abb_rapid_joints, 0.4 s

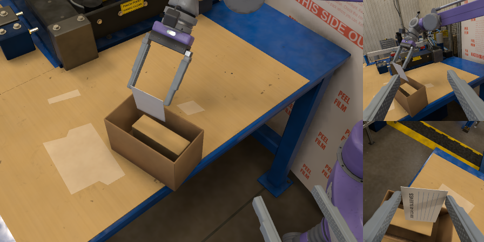R joints 10 9 92 43 73 90, 549 -114 268, 34 60 -73, 92 -35 15, 75. L joints 42 -15 106 87 113 81, 309 162 356, 31 -95 -7, -95 -31 -7, 80. Torso joints 333. Camera 442 404 817, 5 -63 -78, -100 -8 0
T_ROB_R: MoveAbsJ [9.6,9.2,91.9,43.0,73.5,90.0], vmax, fine, tool0;
T_ROB_R: g_MoveTo 74.7;
T_ROB_L: MoveAbsJ [41.7,-14.7,106.1,87.1,113.2,81.4], vmax, fine, tool0;
T_ROB_L: g_MoveTo 80.0;
Set_torso [332.6];

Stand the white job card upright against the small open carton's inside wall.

T_ROB_R: MoveAbsJ [7.8,12.0,95.6,46.1,69.6,103.5], vmax, fine, tool0;
T_ROB_R: g_MoveTo 65.0;
